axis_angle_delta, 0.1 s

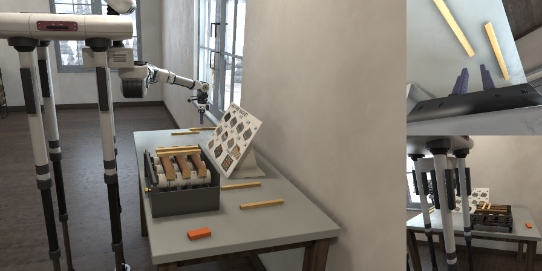R 677 438 841, -1 -1 -100, 31 95 -1, 28. Base. Camera 169 -1500 1424, 24 92 -32, 97 -25 2

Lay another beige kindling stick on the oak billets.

position: 0.4 5.3 -1.9; rotation: 0.05 -0.04 1.00 10.2
